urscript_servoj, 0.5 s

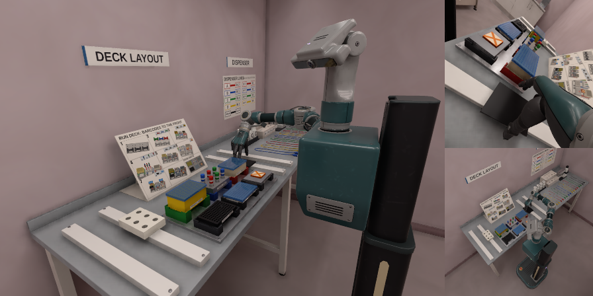R joints 95 63 -102 59 133 -88 -97, 536 -399 59, 0 0 -100, -1 100 0, 96, tips 15 -12 123, 23 105 124, 6 106 125, -10 41 66, -21 39 60. Torso joints 592. Base. Camera -23 642 489, 52 -80 -30, -84 -54 -4
servoj([1.6645, 1.0946, -1.7880, 1.0360, 2.3193, -1.5408, -1.6895])
rq_move(0)
set_thumb([0.015, -0.012, 0.123])
set_index([0.023, 0.105, 0.124])
set_middle([0.006, 0.106, 0.125])
set_ring([-0.010, 0.041, 0.066])
set_little([-0.021, 0.039, 0.060])
set_torso([0.592])
set_base([0.000, 0.000, 0.0000])

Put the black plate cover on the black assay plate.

servoj([1.6334, 1.0884, -1.8294, 1.0286, 2.3479, -1.4873, -1.7270])
rq_move(47)
set_thumb([0.015, 0.003, 0.124])
set_index([0.023, 0.093, 0.126])
set_middle([0.006, 0.093, 0.125])
set_base([0.000, 0.000, -0.0001])
